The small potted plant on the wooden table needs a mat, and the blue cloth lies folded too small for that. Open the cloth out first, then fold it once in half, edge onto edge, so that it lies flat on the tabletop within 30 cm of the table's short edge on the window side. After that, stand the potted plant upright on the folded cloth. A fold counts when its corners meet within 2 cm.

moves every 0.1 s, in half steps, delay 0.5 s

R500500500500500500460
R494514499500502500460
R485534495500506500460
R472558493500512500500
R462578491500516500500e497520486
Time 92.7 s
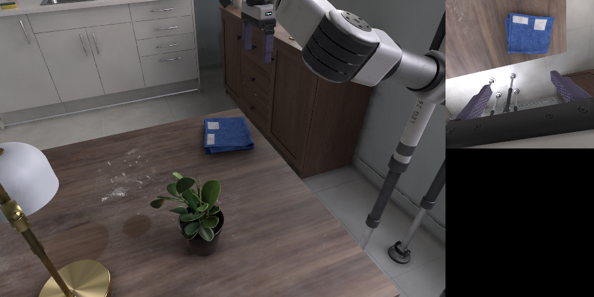C536 R520569453500600500464500593110e544538371

R457596488500518500460e497524484
R455602486500520500460e494538487
R457608489502518500460e488556492
R460610491500516500465
R466604492500514500500
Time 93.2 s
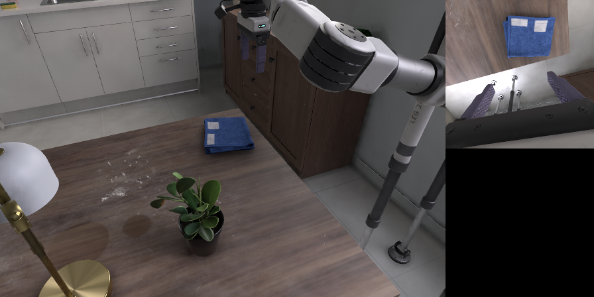C536 R515580452500600500472500596084e543543369

R470594491500514502500
R474576493500512502500
R481556495500508500500
R489532498500504500500
R496512499
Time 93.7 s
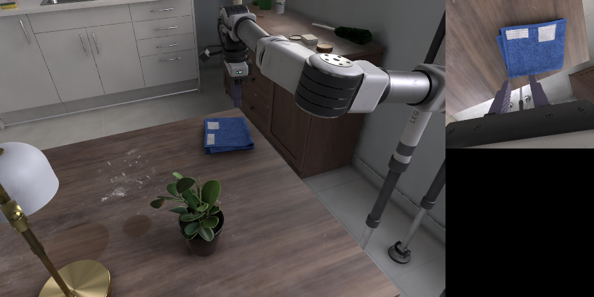C536 R503611449501600500488500599028e541556367

hold
hold
R504518497
R505538495
R505552493
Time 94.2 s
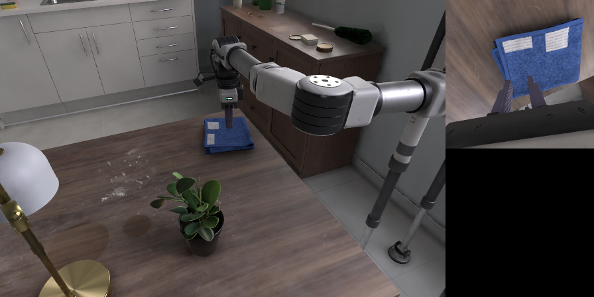C536 R499621448500600500494500600028e540563367

R505552493
R505546493
R503536495
R502530498
R500526500
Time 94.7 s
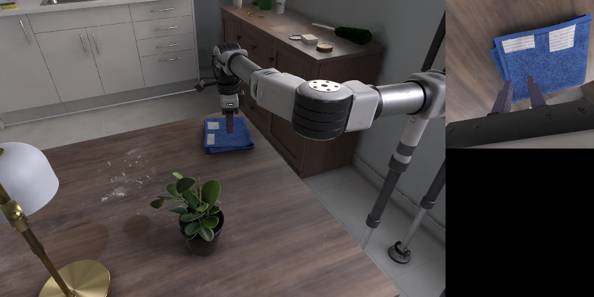C536 R500628447500600500493500600028e540566366

R500516500
R500508500
R500506500500500500490
R500506500500500500490
R500506500500500500490
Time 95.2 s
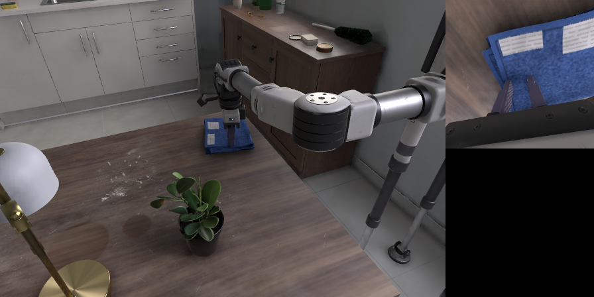C536 R501637446500600500493500600028e541570365

hold
R500506500500500500490
R500506500500500500491
R500506500500500500493
R500506500500500498495
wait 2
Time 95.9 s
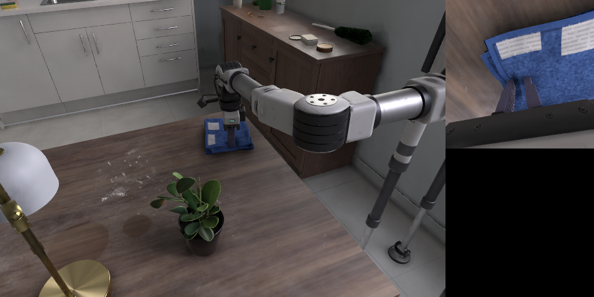C536 R501638446500600500493500600019e541571365

R502506498500500500500
R502506498500500500490
hold
hold
R500504498
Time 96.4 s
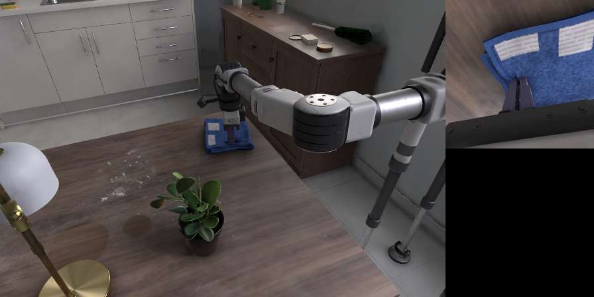C536 R501638446500600500493500600004e540571366

R500494488
R502484475
R502476467
R502472467
R501472471
R502478477
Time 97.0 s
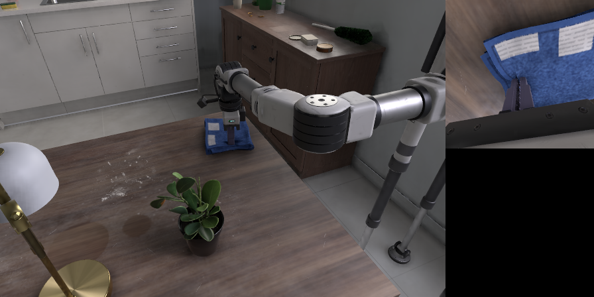C536 R501637445500600500493500600003e541570365

hold
hold
R500500500
hold
R499496496
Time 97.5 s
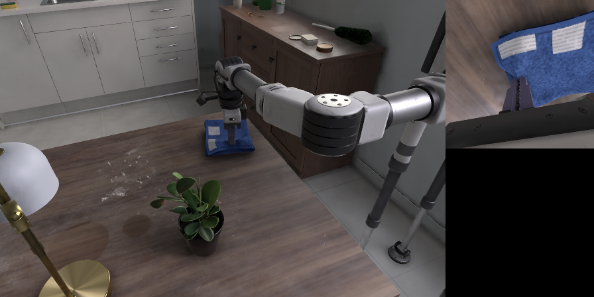C536 R501631437500600500493500600003e543567358

R503484481500498500500
R510470464500494500500
R513456447500492500500
R515450438500490500500
R518450430500490500500e538478440
R521454425500490498500e542482440
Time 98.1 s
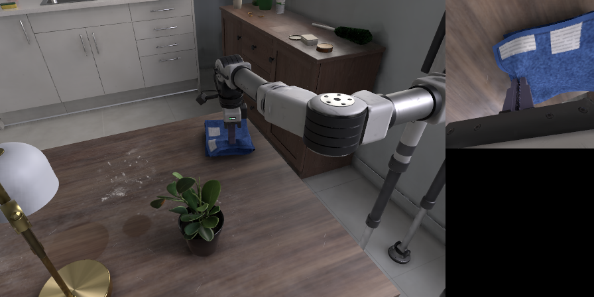C536 R502629436500600500493500600003e544566356

R524460418500490498500e547486436
R527466414500490500500
R531476411500490500500
R531486411498490498500
R532498411498490498500
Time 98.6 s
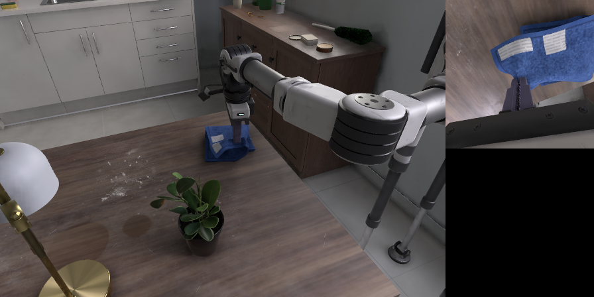C536 R506617419500600501485499599003e553560342

R534506410500490500500
R534514410500490500500
R532518411500492500500
R531524415500492498500
R530528419500494498500
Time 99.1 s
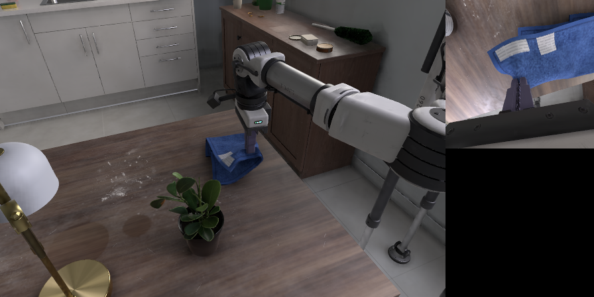C536 R514612396500600500476500597003e569558324

R529534424500494500500
R529538426
R528540428498494500500
R528540430
R525540436500496500500
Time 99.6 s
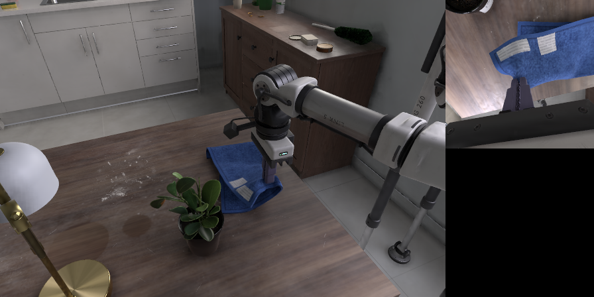C536 R523617373500600500470500595003e590561312

R521538445500496500500
R516538456
R514538463
R511534470
R509530474e520524498
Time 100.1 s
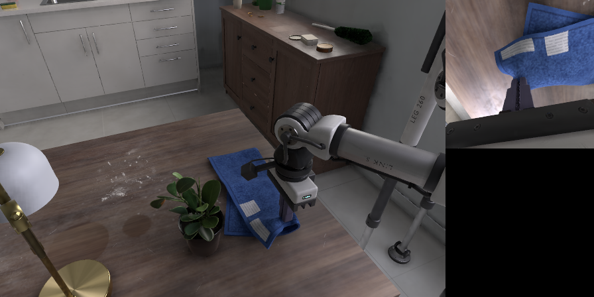C536 R531628354500600500466500594003e607566306

R505518485e514518497
hold
hold
hold
hold
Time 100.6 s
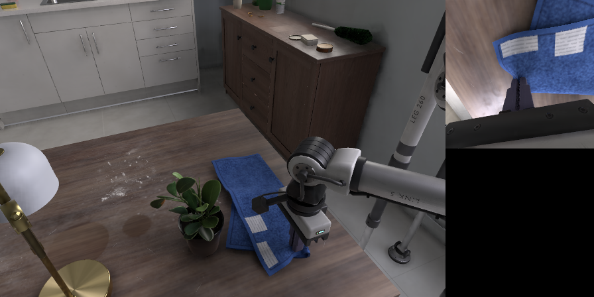C536 R534637344500600500465500594003e615571304

hold
R500502500500500500537
hold
hold
hold
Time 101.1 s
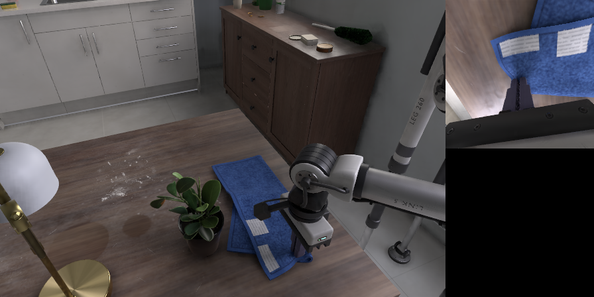C536 R534638344500600500465500594003e615572304

hold
hold
hold
hold
hold
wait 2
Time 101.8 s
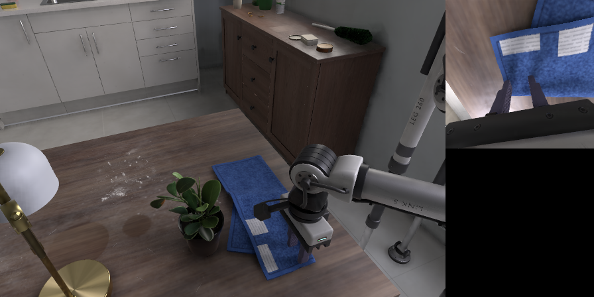C536 R534638344500600500465500594040e615572304

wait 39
R500490500
R500466500
R496446513500500500494
R490442545500500500496
R480452581
R475470606
R473484619
R472490623
R472496623
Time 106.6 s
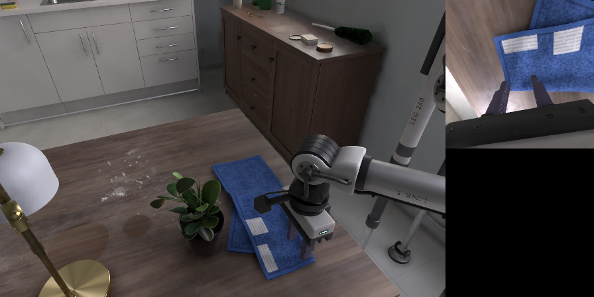C536 R534630346500600500465500594040e613567305

R470500623
R470506623e397508559
R472512623e399512569
R473514619e406514574
R473514611e416510576
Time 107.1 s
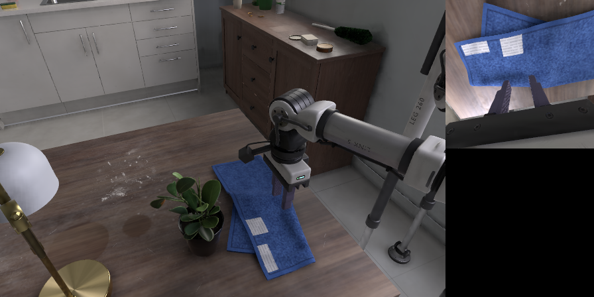C536 R527624375500600499465501594035e588563312

R479516595502500500500
R485514572
R490506547
R494502521
hold
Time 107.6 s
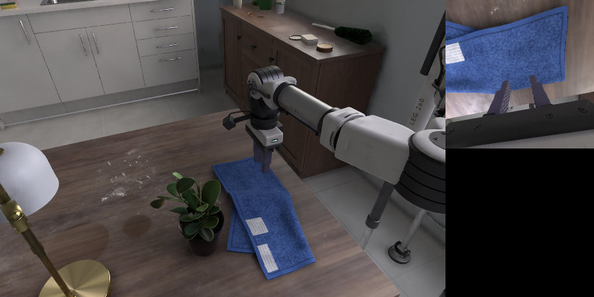C536 R518626410500600500465500594036e562565331

hold
hold
R501520496
R501540494
R499546494
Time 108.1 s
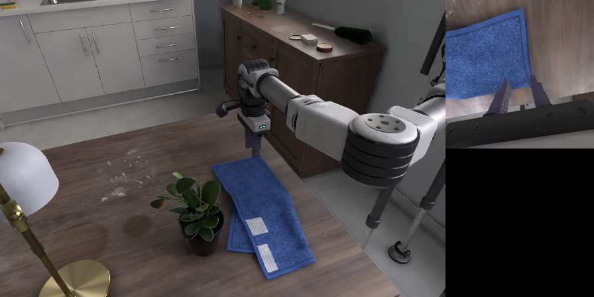C536 R516628421500600500465500594036e554566339

R499540496
R500534498
R500530500
R500518500
hold
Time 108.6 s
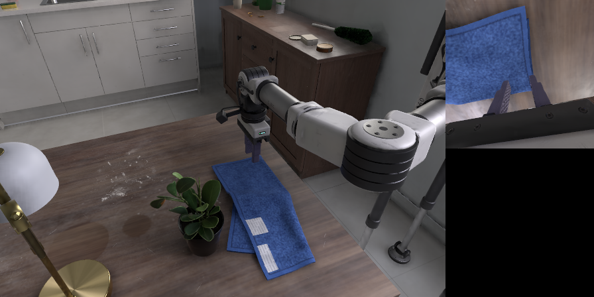C536 R516635420500600500465500594036e555570339

R500510500500500500490
R500508500500500500490
R500508500500500500490
R500508500500500498490
R500508500500500498490
